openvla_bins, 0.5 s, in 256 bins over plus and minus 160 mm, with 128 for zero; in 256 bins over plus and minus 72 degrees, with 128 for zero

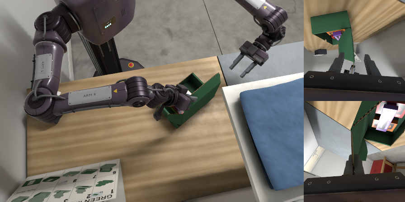R 160 -10 846, 72 3 70, -59 -51 63, 2. L 373 -132 949, -63 74 24, 58 65 -49, 50. Base. Camera 1054, 1 -33 -94

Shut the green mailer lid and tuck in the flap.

116 116 145 83 163 115 0 128 128 128 128 128 128 115 128 128 128
